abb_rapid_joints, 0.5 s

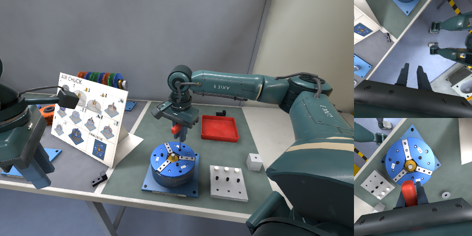R joints 87 66 -85 108 -91 93 -64, 433 -318 147, 1 -1 -100, 96 29 0, 17. L joints 123 19 -106 101 -60 81 -31, 399 31 260, 0 0 -100, -96 27 0, 22. Torso joints 420. Base. Head -37 34. Camera 100 -53 516, 66 -50 -57, -60 -80 0
T_ROB_R: MoveAbsJ [87.2,65.6,-84.8,107.9,-90.8,92.9,-64.3], vmax, fine, tool0;
T_ROB_R: g_MoveTo 17.4;
T_ROB_L: MoveAbsJ [123.3,19.3,-106.3,100.9,-59.9,80.9,-30.8], vmax, fine, tool0;
T_ROB_L: g_MoveTo 21.9;
Set_torso [420.5];
Set_base [0.0,0.0,0.0];
Set_head [-37.1,34.5];

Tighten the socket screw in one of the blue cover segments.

T_ROB_R: MoveAbsJ [87.5,65.2,-85.4,107.0,-90.1,93.1,-2.1], vmax, fine, tool0;
T_ROB_R: g_MoveTo 0.5;
